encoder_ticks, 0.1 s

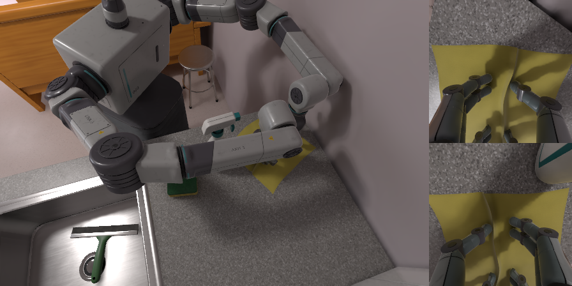R joints 119 23 -108 69 -72 84 61, 654 -84 927, -1 1 -100, -95 32 1, 29, tips 0 -23 145, 12 23 146, -12 23 147. L joints 117 11 -109 51 -69 86 19, 695 37 927, -2 0 -100, 95 -33 -2, 30, tips 0 25 145, 12 -22 147, -12 -23 147. Torso joints 162. Camera 663 -423 1602, -23 41 -88, 88 47 -1
3403,2311,817,2836,1229,3006,2747,29,0,-23,145,12,23,146,-12,23,147,3376,2171,807,2633,1262,3028,2259,30,0,25,145,12,-22,147,-12,-23,147,162

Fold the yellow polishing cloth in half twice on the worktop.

3399,2309,815,2827,1229,3006,2739,21,0,-19,145,12,18,146,-12,18,147,3371,2160,805,2613,1263,3033,2249,23,0,21,146,12,-17,147,-12,-18,147,162
